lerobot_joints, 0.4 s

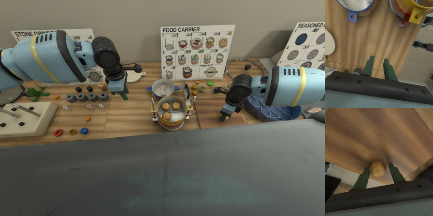R joints 113 63 -124 115 79 -73 9, 366 -365 33, -14 -14 -98, 71 -71 0, 55. L joints 110 33 -97 104 88 -83 -22, 470 133 147, 0 0 -100, -100 5 0, 27. Torso joints 458. Base. Head -6 60. Camera 147 -7 558, 49 -5 -87, -10 -99 0
{"right_j1.pos": 113.0, "right_j2.pos": 63.5, "right_j3.pos": -123.6, "right_j4.pos": 115.5, "right_j5.pos": 78.9, "right_j6.pos": -72.8, "right_j7.pos": 9.1, "right_grip.pos": 50, "left_j1.pos": 110.1, "left_j2.pos": 33.4, "left_j3.pos": -97.2, "left_j4.pos": 103.9, "left_j5.pos": 88.2, "left_j6.pos": -83.1, "left_j7.pos": -22.1, "left_grip.pos": 25, "t1.pos": 458.5, "forward.pos": 0.0, "left.pos": 0.0, "turn_left.pos": 0.0, "pan.pos": -5.8, "tilt.pos": 60.2}

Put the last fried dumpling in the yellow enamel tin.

{"right_j1.pos": 113.0, "right_j2.pos": 63.5, "right_j3.pos": -123.5, "right_j4.pos": 115.5, "right_j5.pos": 78.8, "right_j6.pos": -72.8, "right_j7.pos": 9.1, "right_grip.pos": 44, "left_j1.pos": 110.1, "left_j2.pos": 33.4, "left_j3.pos": -97.2, "left_j4.pos": 103.9, "left_j5.pos": 88.2, "left_j6.pos": -83.1, "left_j7.pos": -22.1, "left_grip.pos": 25, "t1.pos": 458.5, "forward.pos": 0.0, "left.pos": 0.2, "turn_left.pos": 0.0, "pan.pos": -5.7, "tilt.pos": 60.2}
